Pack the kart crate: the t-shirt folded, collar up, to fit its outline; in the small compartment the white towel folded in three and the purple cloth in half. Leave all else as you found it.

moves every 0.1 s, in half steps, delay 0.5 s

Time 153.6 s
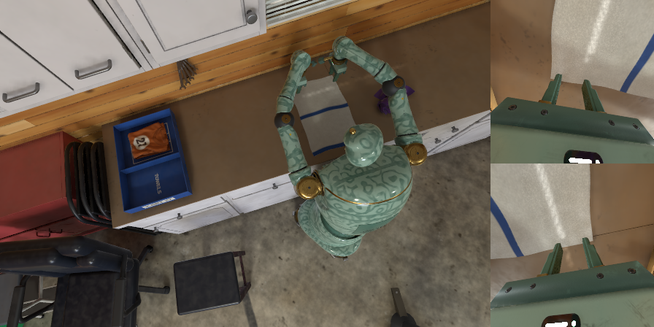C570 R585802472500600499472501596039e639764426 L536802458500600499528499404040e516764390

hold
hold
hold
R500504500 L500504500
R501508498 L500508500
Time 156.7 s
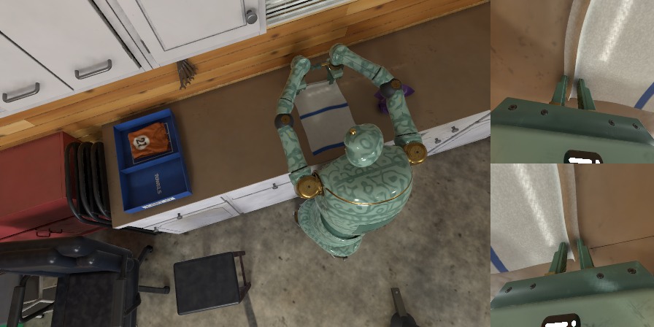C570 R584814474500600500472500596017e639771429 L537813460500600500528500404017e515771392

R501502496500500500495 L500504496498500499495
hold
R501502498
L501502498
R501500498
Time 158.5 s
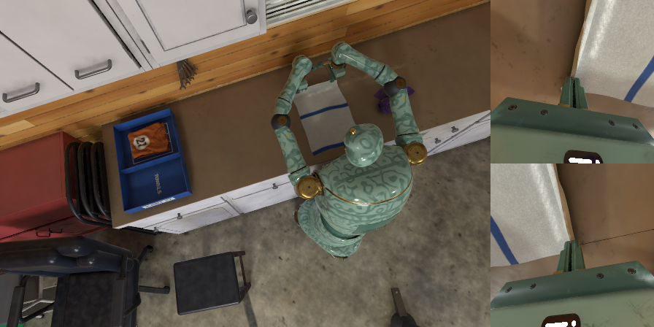C570 R586806470499600502472498596002e644766428 L538806456500600502528502404002e511766389

R518472442513500505500 L516472442512500502500
R517478438515500506500 L515478437513500505500
R517484438516500504500 L515484437515500506500
R517492438516500504500 L515494437516500504500
R519500439518500505500 L517502438518500505500
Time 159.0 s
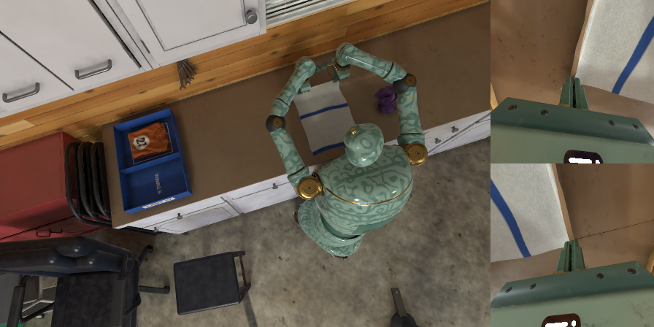C570 R588798462498600509472491596002e654760426 L540798448497600509528510405002e502758382

R518510441518500505500 L516510440517500506500
R518514441518500505500 L516514440517502506500
R516516446517500506500 L514516446518502505500
R514518452517500506500 L512518451518500505500
R513518460516500504500 L511520459515500506500
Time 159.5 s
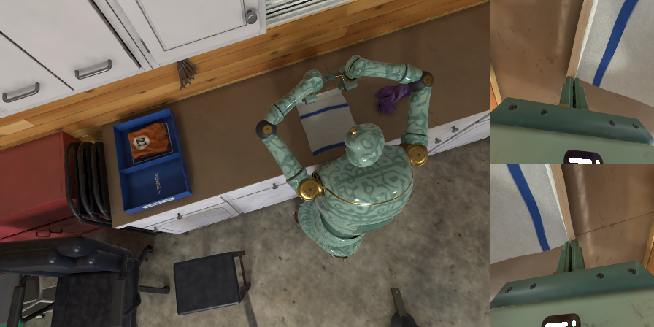C570 R592795447493597523473476593002e667755423 L544795433494597524528524407002e493753373

R511522466514500503500 L509522465513500505500
R509524471514500503500 L508522469511500504500
R508526473512500502500 L508524473511500504500
R507524477509500504500 L507524477511500504500
R505524481509500504500 L505526481509500504500
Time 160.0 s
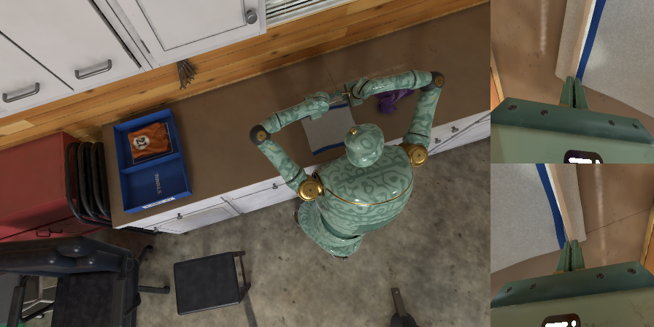C570 R596799433488591539475459588002e674754421 L548799419489591539526541412002e488751368

R504526484507500503500 L504526484507500503500
R503524486508500501500 L502522488506500500500
L501512492504500500500
R501502496 L500504496502500501500
hold
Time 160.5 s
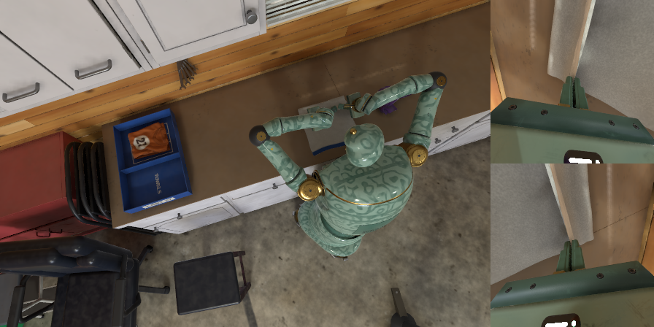C570 R598805426486586548476450583002e674754421 L550805412486586549524551417002e488751367

hold
R500500500500500500510 L501498498500500500510
R500500500500500500508 L501498498500500500508
L500498500
R501498498500500500497
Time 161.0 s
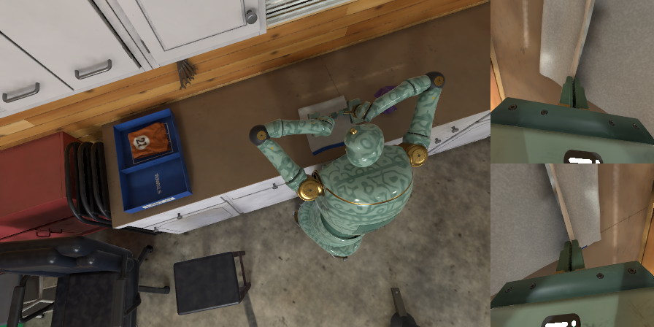C570 R598809424485584552476446581002e673754422 L550809410485584552524554419002e488752368

hold
R501498498500500500505
hold
R500500500
R500500500500500500511 L501500498500500500510
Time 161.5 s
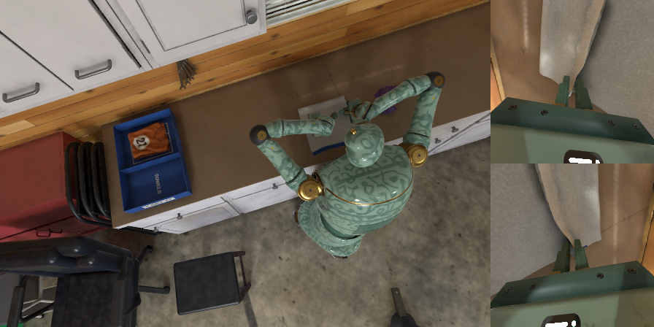C570 R598809424485584552476446581004e673755422 L550809410485584552524554419012e488752368

hold
R501498498 L501498498
hold
R501498498500500500507 L501498498500500500507
R501496496498500499500 L501496498
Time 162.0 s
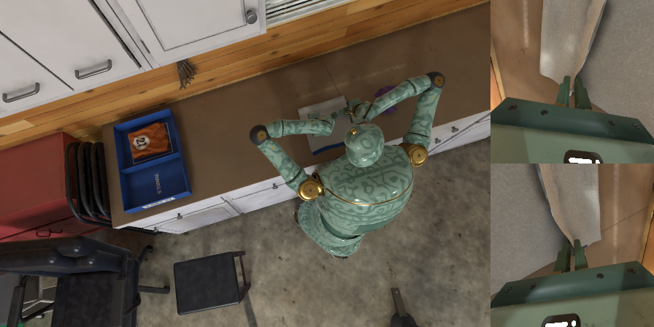C570 R598809424485584552476446581020e673755422 L550809410485584552524554419010e488752368

R502494494496500499507 L501494496496500499507
R504492491493500497500 L502492490492500499500
R503490486489500496500 L503490486488500498500
R505484481484500496500 L507486481484500496500
R507480477481500495503 L507480477481500495503
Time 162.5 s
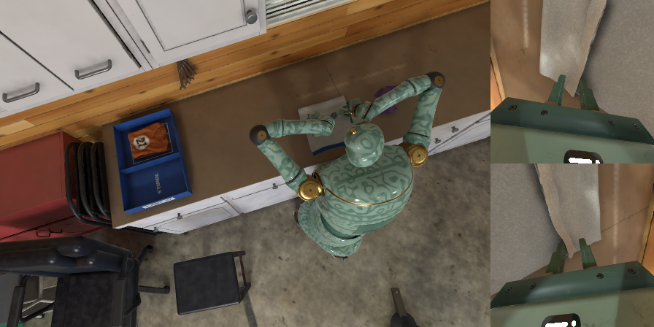C570 R598809424485584552476446581027e673754421 L550809410485584552524554419027e488752368

R508478473477500493500 L508478473477500493500
R509478471475500493500 L509476471475498493500
R508478469475500493500 L508478469475498493500
R508478469475500493500 L508478469475500493500
R508480469476500491500 L505480470473500492500
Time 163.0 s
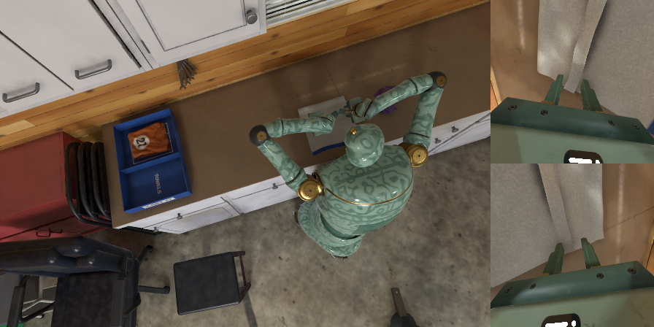C570 R599806421487589543475455586037e674752420 L551806407487589543525545414037e488749366

R506482472476500491500 L506482472475500493500
R505490482483500494500 L505490482484500496500
L503496493494500498500
hold
hold
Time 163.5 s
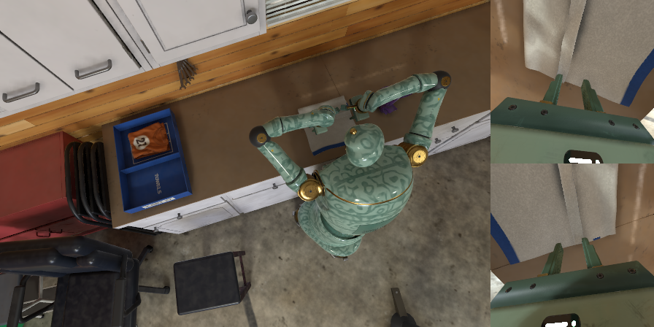C570 R601800413493597522473477593037e675748418 L553800399494597522527523407037e488746364

hold
hold
R501494498 L499496497
R501482496502500501500e504482491 L500484496e503484493
R501466496e506464483 L501466496502500501500e506466485
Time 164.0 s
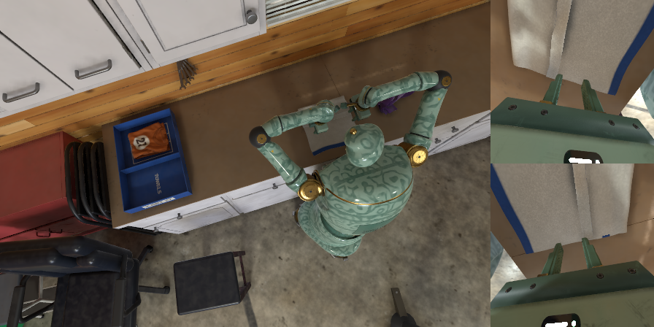C570 R602799410497599513472487595037e674747417 L554799396497599513528514405037e489746363

R502452494e507450477 L502452494e510450480
R502444494e505446476 L502444494e510446478
R501444498e505446476 L501442498e510446478
R500450500e503452480 L500450500e509452482
R500456500502500501500e502458484 L500458500e508458486
R500460500e501460485 L500460500e507460488
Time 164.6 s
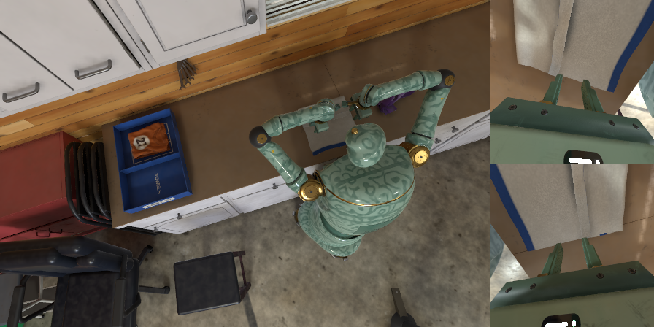C570 R602792410496599514472486595037e675741414 L554792396496599514528514405037e489739360

R500458500e501458485 L500458500e507458488
R500454500e501456485 L500454500e508456486
R500456500e501458485 L500456500e507458488
R500462500498500499500e501460487 L500460500e506462489
R499470502e499464491 L499468502e505466493
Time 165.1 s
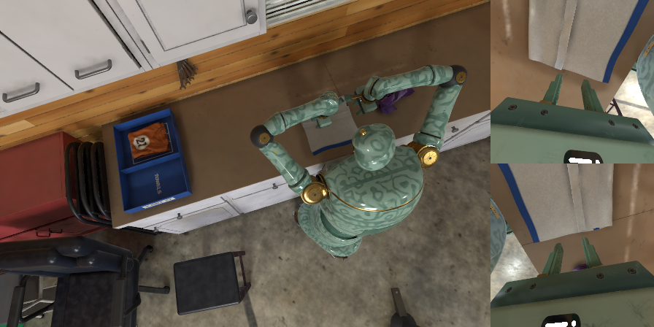C570 R602780410496599514472485595037e676728409 L554780396496599514528514405037e492727356

R499480502e500474496 L499480502e503474497
L499494502
R500500500 L500500500498500499500
hold
L500496500
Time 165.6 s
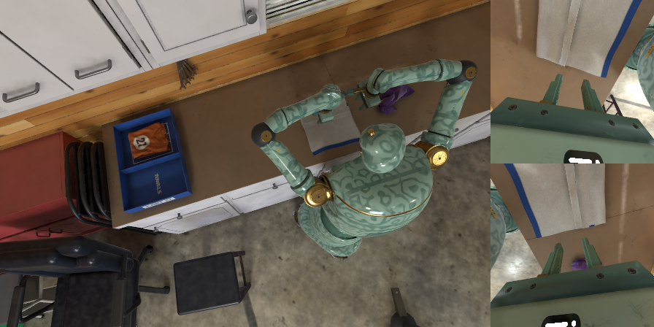C570 R602770410496599513472486595037e676719406 L554770396496599514528514405037e493718353

hold
R494508504496500499494 L502510505498500499494
R480538520486500497500 L503538527486498497500
R465566536477500493492 L504564546477498493487
R459582546471500491500 L505580560471500491500
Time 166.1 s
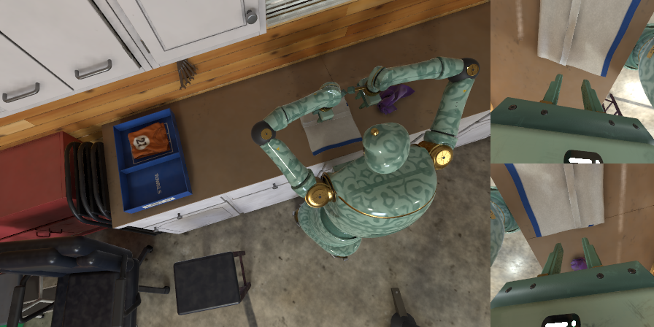C570 R602769411496599513472486595037e676716406 L554769397497599513528513405037e493715353

R459584546471500491490 L506582558471500491490
R465582542471500493500 L505580553473500492500
R470576540472500494496 L503576548475500493496
R479570537475500493500 L499570542475500493500
R485564533477500493500 L495562536477500493500
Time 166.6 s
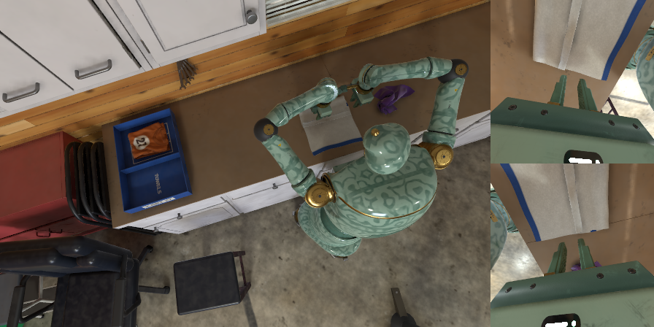C570 R596780417501600499472501596023e667724412 L555780405500600498528498404023e497724362

R489556528479500494500 L492554531479500494500
R493548525482500495492 L493546525482500495493
R495538518488500498500 L494538515488500498500
R499528508494500498500 L497530507494500498500
R499522502498500499500 L499522502498500499500
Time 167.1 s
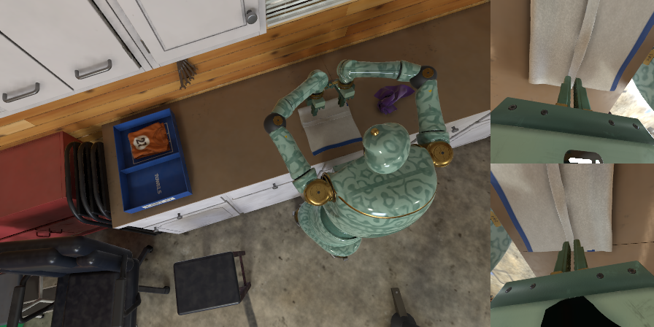C570 R589800427508596474473527592008e652740417 L555799417507596474527473408007e506740375

R501516498 L501516498
R501514496 L502514494
R502508494 L500510494
R501504492 L501504492
R501502492 L503502493
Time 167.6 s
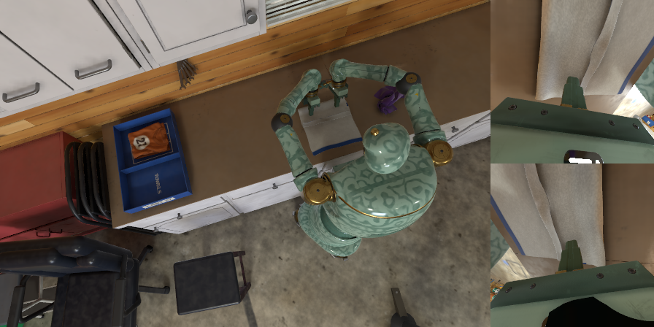C570 R588809431510593464474538589000e645749418 L554809421510593464527463411000e512748379

hold
L501498498
hold
hold
R505498487 L503498486
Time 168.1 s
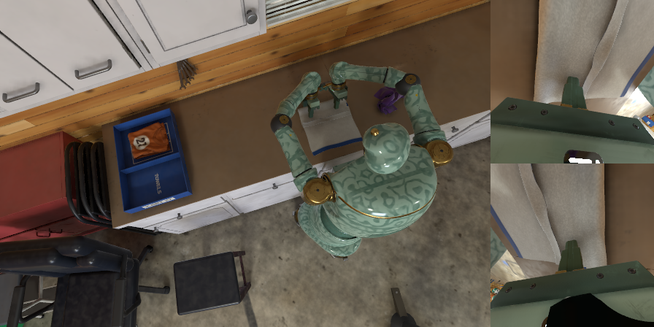C570 R588812430510593464474537589000e646750418 L554812420510593464527463411000e511750378

R509498476 L507498475
R509496469502500501500 L509498469502500501500
R509496471504500501500 L509498469504500500500
R507496475506500502500 L508496473506500500500
R507494477507500503500 L507494477508500501500
R506492479512500502500 L506492479511500504500
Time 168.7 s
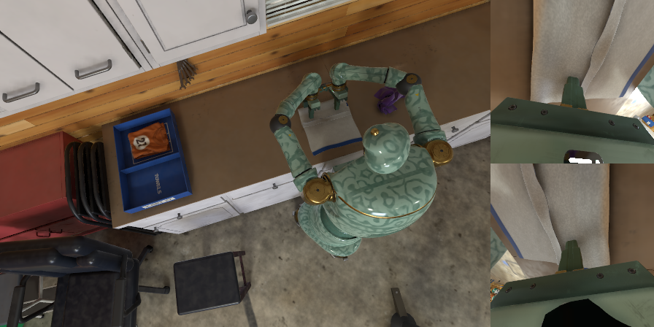C570 R589812428510593464474537589000e647750418 L554812418510593464527463411000e510749378

R506490479516500504500 L506490479515500506500
R506492479518500505500 L505492481518500505500
R507494481519500507500 L507494481518500505500
R505496482519500507500 L507496481518500505500e485482488
R505498482519500507500e520482497 L507498481519500505500e487482489
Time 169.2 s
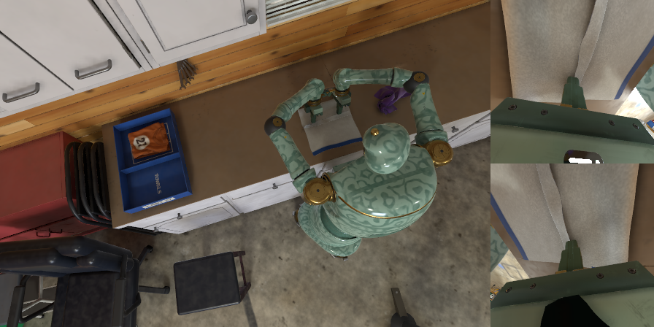C570 R591811421508595470473531591000e655747419 L556811411508595471527470409000e504747374

R505502482519500505500e516486497 L505504482519500505500e485488488
R506506483519500505500e516492497 L505508482519500505500
R506510485518500505500 L504510484518500505500
R506512485513500505500 L504510484513502505500
R505508482509500504500 L505508482509500504500
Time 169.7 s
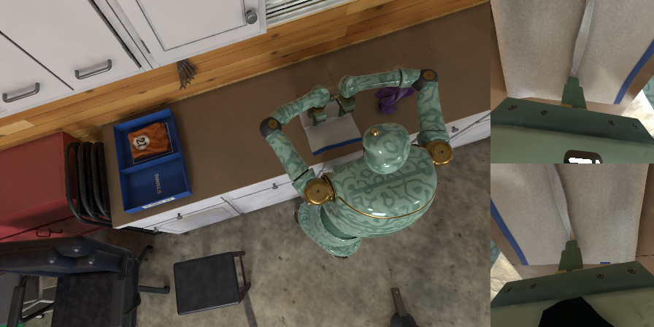C570 R592810416503599487472514595000e661744418 L558810406504599487529487405000e499743371

R505504481507500503500 L507504481508500501500
R505500481 L505500481
R506500479502500501500 L506498479502500501500
R505496481 L505496481
R506492483 L505492482
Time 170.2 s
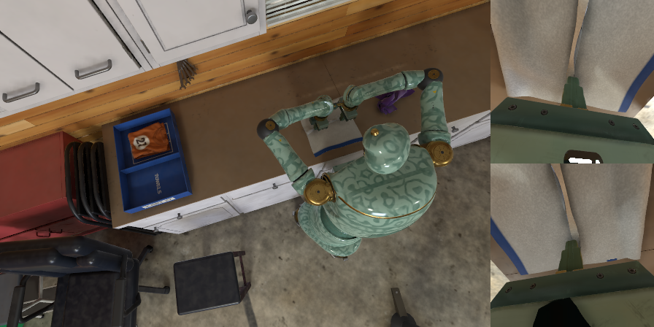C570 R593813412499600501472499596000e664743418 L559812402499600501529501404000e497741369

R506486483 L505488482
R504484484 L504484484
R502488488 L504488491
hold
L501500498
